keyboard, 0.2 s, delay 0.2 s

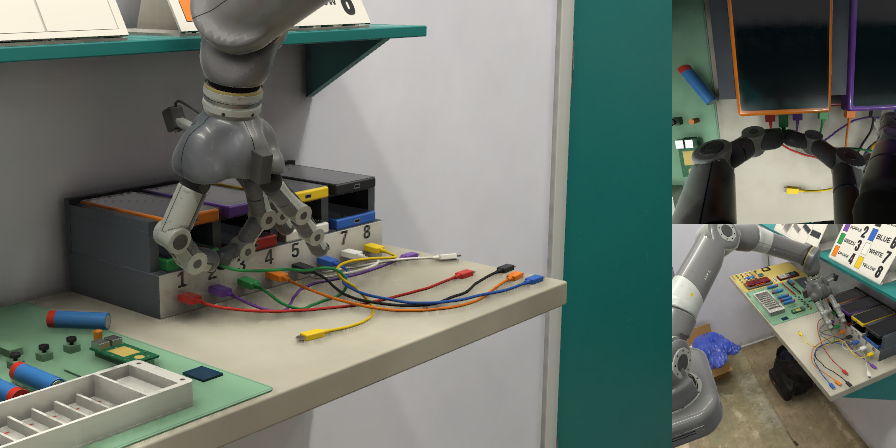R -131 295 1127, -14 97 20, 74 -4 67, 0, tips 0 -12 159, 30 122 159, 0 9 161, -30 121 160. Camera 352, 0 22 98, 100 1 0

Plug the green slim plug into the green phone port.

> a2 w3 index 0 -1 0
